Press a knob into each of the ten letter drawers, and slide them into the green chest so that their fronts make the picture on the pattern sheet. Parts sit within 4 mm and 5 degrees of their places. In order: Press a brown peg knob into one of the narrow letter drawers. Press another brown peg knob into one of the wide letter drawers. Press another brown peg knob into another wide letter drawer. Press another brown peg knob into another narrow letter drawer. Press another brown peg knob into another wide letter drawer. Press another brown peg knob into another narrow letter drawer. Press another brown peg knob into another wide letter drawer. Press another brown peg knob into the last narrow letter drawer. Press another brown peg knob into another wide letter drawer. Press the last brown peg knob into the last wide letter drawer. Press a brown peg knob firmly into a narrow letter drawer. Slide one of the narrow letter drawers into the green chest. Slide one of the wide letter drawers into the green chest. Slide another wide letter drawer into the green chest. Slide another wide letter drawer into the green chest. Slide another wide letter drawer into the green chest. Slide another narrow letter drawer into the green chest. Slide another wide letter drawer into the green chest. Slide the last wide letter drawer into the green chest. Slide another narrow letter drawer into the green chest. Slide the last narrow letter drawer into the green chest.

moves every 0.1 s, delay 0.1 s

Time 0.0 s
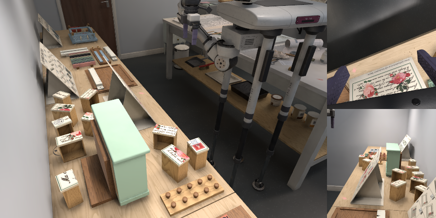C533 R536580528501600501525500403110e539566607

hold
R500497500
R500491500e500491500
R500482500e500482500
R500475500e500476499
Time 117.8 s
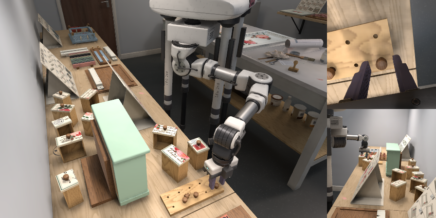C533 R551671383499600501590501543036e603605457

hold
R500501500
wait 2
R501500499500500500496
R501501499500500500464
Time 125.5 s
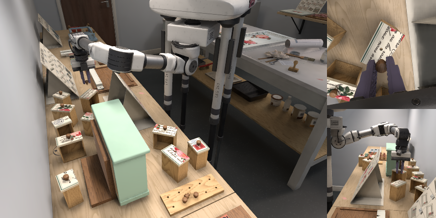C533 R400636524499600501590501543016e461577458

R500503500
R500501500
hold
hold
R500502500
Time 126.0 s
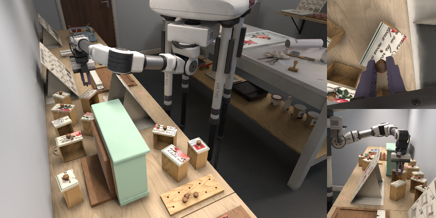C533 R400638524499600501590501543016e461577458

R500505500
R500508500
R500510501
R500511501
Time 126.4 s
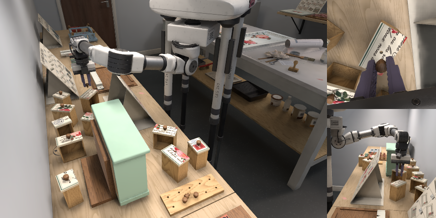C533 R400640524499600501590501543016e461578457

R500511502
R500512501
R500512500
R500509499
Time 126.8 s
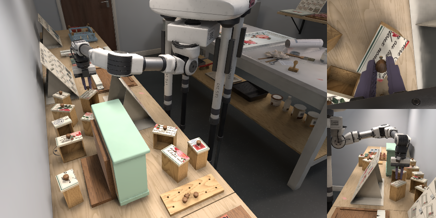C533 R400645525499600501590501543016e460580458

R500505500
hold
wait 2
R499501500
R499502500
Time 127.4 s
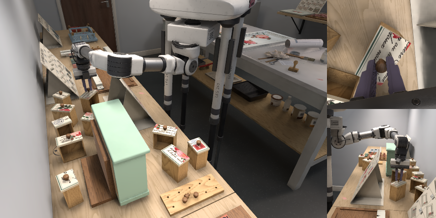C533 R400647525499600501590501543016e460582457

R499503500
R499503500
R500503500
R500503500
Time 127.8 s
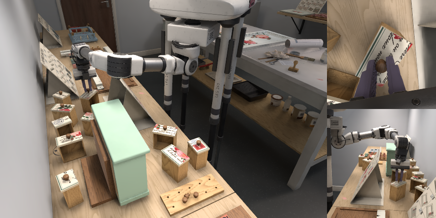C533 R399648525499600501590501543016e459582457

R500503500
R500504499
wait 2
R500500500
R501497500
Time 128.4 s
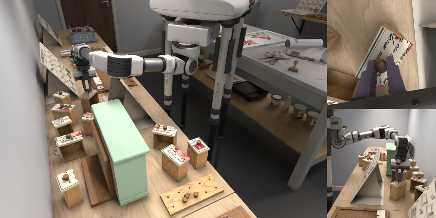C533 R399648525498600501590501543016e459582457

R501496499
hold
R501499499
R500500499
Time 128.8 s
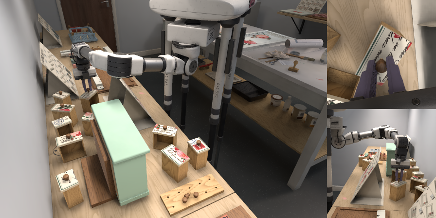C533 R399647525499600501590501543016e460582457

R500501499
hold
hold
hold
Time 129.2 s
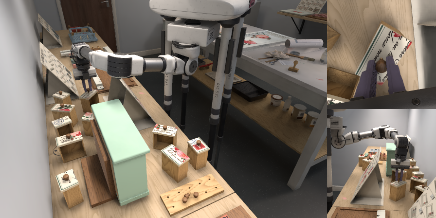C533 R399647524499600501590501543016e460582457

R500499501
R500499502
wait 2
R500501500
hold
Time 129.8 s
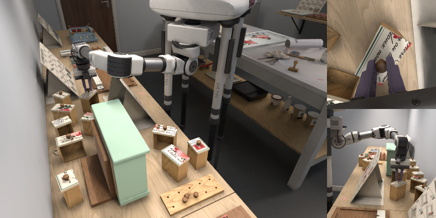C533 R400647525499600501590501543016e460582457

R501501501
hold
R500500500
hold
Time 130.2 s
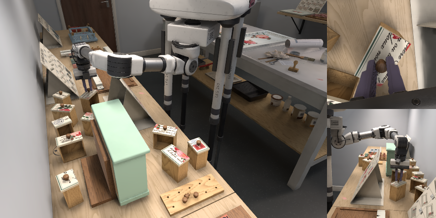C533 R400647525499600501590501543016e460582457

hold
R499499499
R499498498
R499499498
R500501498
hold
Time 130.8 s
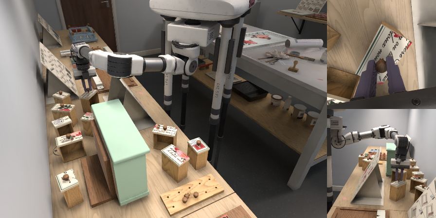C533 R399647525499600501590501543016e460582457

R500501500
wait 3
R500501500
R500502501
R500503501
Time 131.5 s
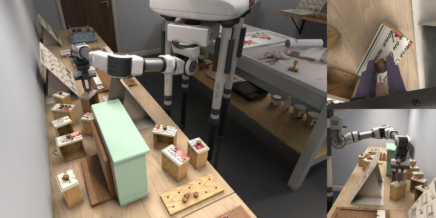C533 R399647524499600501590501543016e460582457

R500503501
R500503500
R500503499
hold
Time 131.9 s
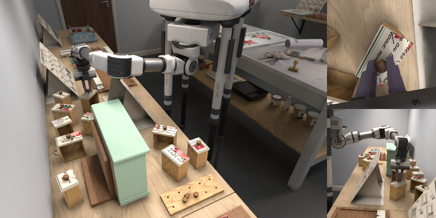C533 R399648525498600501590501543016e460582457

hold
R500501500
hold
hold
R500502500
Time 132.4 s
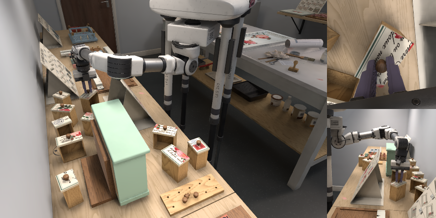C533 R399649524499600501590501543016e460583457

R500503500
R500503500
R500502500
R500503500
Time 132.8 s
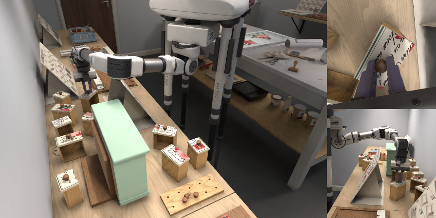C533 R399650524499600501590501543016e459583457

R499504500
hold
hold
R500502500
R500500500500500500520
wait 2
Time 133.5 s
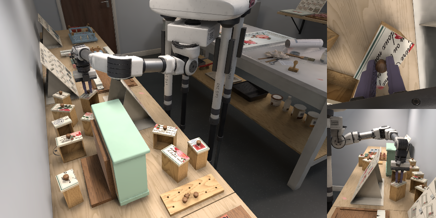C533 R399650524499600501590501543016e459583457

hold
hold
hold
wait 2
R500496500
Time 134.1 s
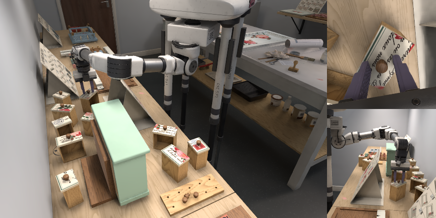C533 R399650524499600501590501543036e459583457

R500491500
R500483500
R500475500
R499464500
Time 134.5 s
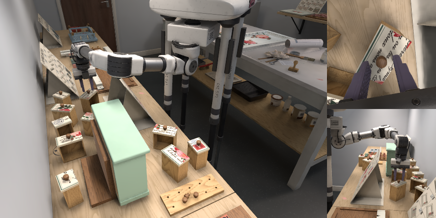C533 R399645524499600501590501543036e460582457

R500457500
R501452499
R503452496500499500500
R506452490
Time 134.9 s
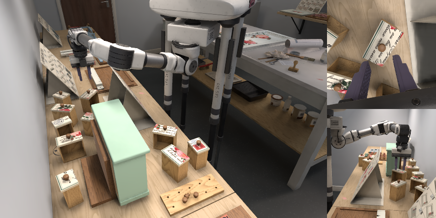C533 R400627524499600501590501543036e462574458

R510455483
R516462473500498499500
R521472465
R523481458500497500500
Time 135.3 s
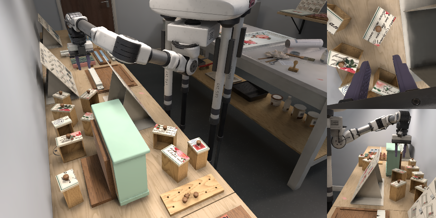C533 R404610516499600501589501545036e468566455

R523488454500497500503
R523491454500497500500
R524493456500497499500
R525494456500497499500
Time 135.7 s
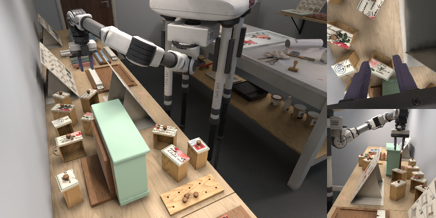C533 R414605497498600501588501548036e483564444

R526494455500497499495
R526494456499497500500
R526494457499497500494
R528494458500497500504e537508484
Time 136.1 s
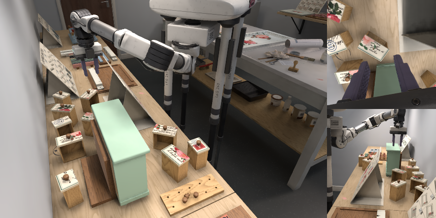C533 R424602479498600501585501552037e498565435

R530495458500497499500
R530496458500497499500
R529497459500497499500
R532498460500497500500
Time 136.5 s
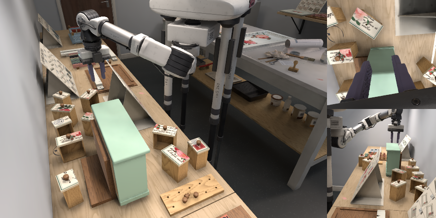C533 R436600462498600501583501555033e514568428

R534500461500496500500
R535501461499496500500e547495501
R535502462499496499503
R537501464500496499500
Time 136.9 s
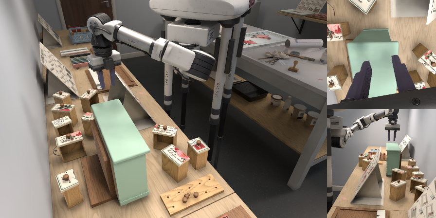C533 R450600445498600500580501560033e532570426

R537501465500496500500e540506504
R537502465500496500500e543494511
R536502466500496500495
R537503466500496499500e535502510
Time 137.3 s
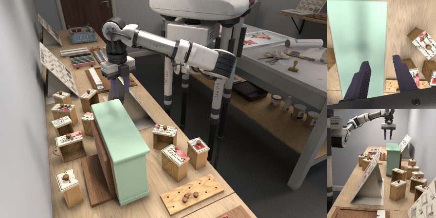C533 R465601431498600501577501564036e550570428

R537505465500496499500
R537506464500496500505e531501513
R537507464500496500500e531496516
R538508465499496500500
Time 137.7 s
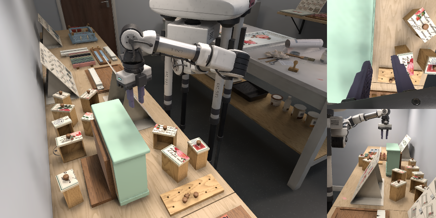C533 R480603416498600501573501568031e564571433

R538510466499496500500
R537513466500495500500
R536515467500495499500e519508508
R537517469500495499500e519497513
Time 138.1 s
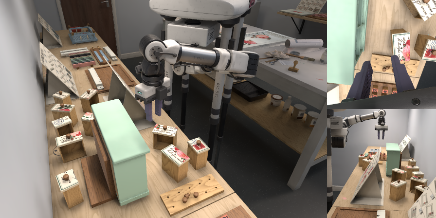C533 R494607403498600501569501572031e574574437

R538518471499496500500
R538518471499496500500
R537520471500496500500
R535523472500495500500
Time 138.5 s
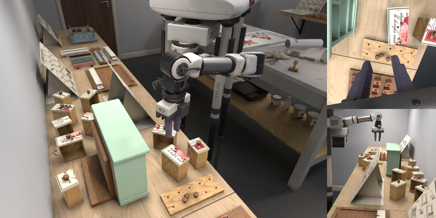C533 R509614391498600500564501576031e582575441

R532527474500495500500
R529533476499496499500
R525539479499497499500
R521544485500498500500
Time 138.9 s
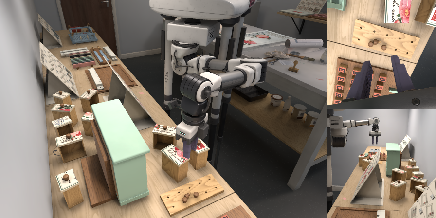C533 R524627379499600500559501581031e586582443

R517547490500498500500
R511549494
R505549496499499500500
R501547497
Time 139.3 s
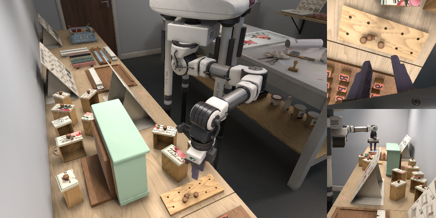C533 R530647375499600501557500582031e589592443

R500543497
R500537498
R501532500
R501526501
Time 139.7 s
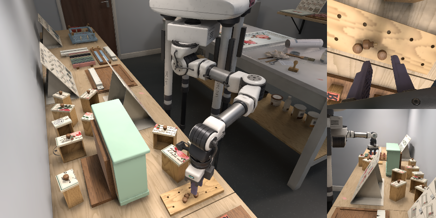C533 R530664374498600500557501582031e589600443

R501520500
R500513500
R500508500
hold
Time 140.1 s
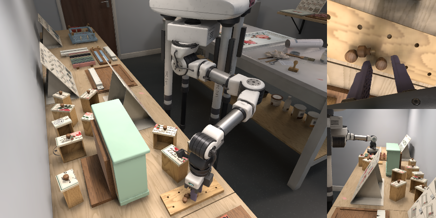C533 R530671374499600500557501582031e589605443

hold
hold
R499501500500500500495
R499502500500500500469
hold
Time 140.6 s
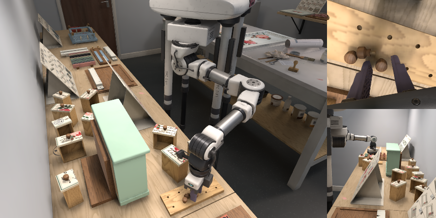C533 R530672374498600500557501582031e589605443

hold
hold
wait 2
R500499501
R500498501
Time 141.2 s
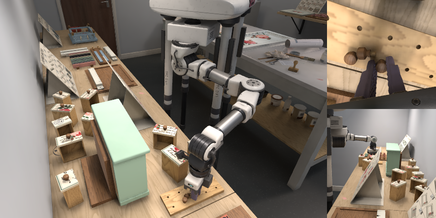C533 R530672374498600500557501582016e589605443

R500497500
R501496501
R501495501
R501494501
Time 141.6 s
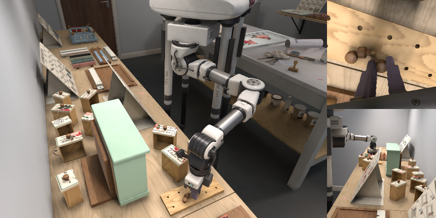C533 R530671374498600500557501582016e589605443

R501491500
R500489500
R500486500
R500482500
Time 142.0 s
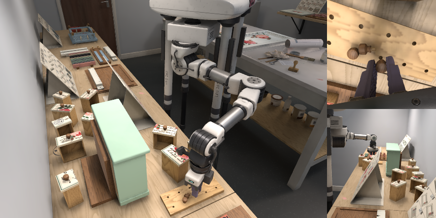C533 R530668374498600500557501582016e590603443

R500475500
R500469499
R500461499
R499456499
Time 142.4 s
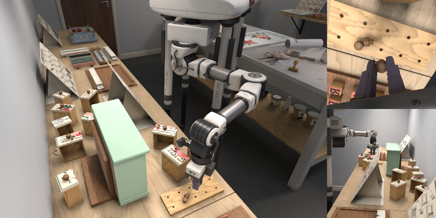C533 R530656374498600500557501582016e590598443

R498451502
R496448504
R493449507
R487453509
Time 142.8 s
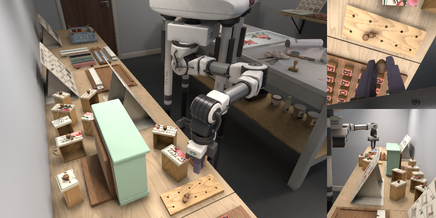C533 R529636375498600500557501582016e589588443

R479458513
R473460517
R468465520
R464470521
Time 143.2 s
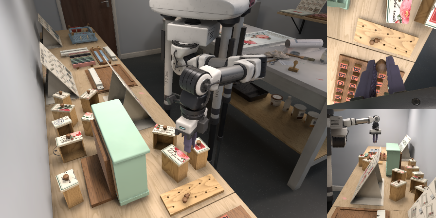C533 R520618381499600499557501582016e585578443

R462476523
R461481524
R460486525
R457490525
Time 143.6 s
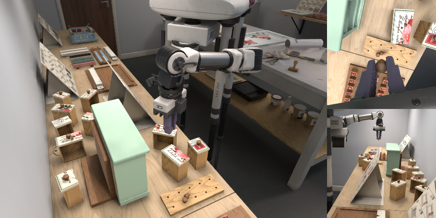C533 R505609391499600500557501582016e579571441

R456490525
R456490525
R456492526
R455494527
